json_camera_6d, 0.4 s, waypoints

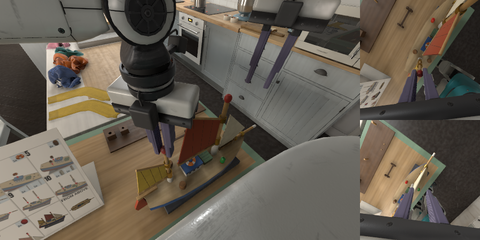R 200 -102 379, -6 74 67, 84 40 -36, 34. L -35 65 333, 2 68 73, 95 20 -22, 16. Base. Head -32 47. Camera 577, 0 -68 -73
{"right": {"position": [0.200, -0.102, 0.379], "rotation": [0.533, -0.544, 0.648, 0.844, 0.398, -0.361], "gripper": 0.034}, "left": {"position": [-0.035, 0.065, 0.333], "rotation": [0.300, -0.706, 0.641, 0.954, 0.205, -0.220], "gripper": 0.016}, "base": [0.000, 0.000, 0.000], "head": [-0.557, 0.821]}

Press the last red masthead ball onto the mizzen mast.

{"right": {"position": [0.200, -0.102, 0.379], "rotation": [0.533, -0.543, 0.648, 0.844, 0.398, -0.361], "gripper": 0.034}, "left": {"position": [-0.035, 0.067, 0.335], "rotation": [0.300, -0.706, 0.641, 0.954, 0.206, -0.220], "gripper": 0.000}, "base": [0.000, 0.000, 0.000], "head": [-0.556, 0.821]}
